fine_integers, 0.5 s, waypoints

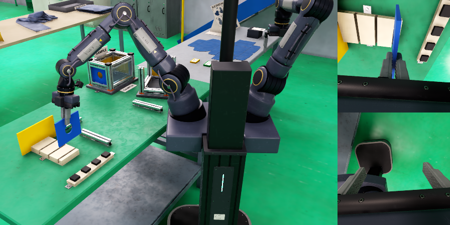R 332 -295 351, 0 0 -100, 0 -100 0, 110. L -91 650 175, -18 9 -98, -47 -88 0, 6. Base. Camera -1280 177 888, 87 3 -49, 4 -100 0
33228,-29468,35140,31413,-2,-23,11000,-9132,64971,17513,-29859,7486,3091,556,0,0,0

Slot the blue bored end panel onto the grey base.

33275,-29531,35110,31423,-2,-20,11000,7519,55674,21746,-31341,-1069,3239,0,-16,14,-3
